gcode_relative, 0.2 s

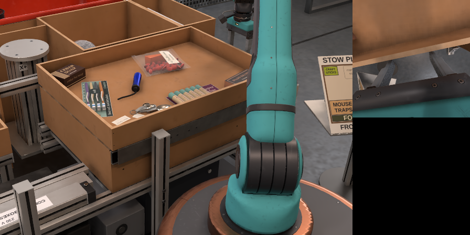R 685 -509 174, 0 0 -100, 100 0 0, 80. Base. Camera -516 733 891, 67 -53 -52, -61 -80 3

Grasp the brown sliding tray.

G91 G1 X-0.3 Y10.4 Z-1.7
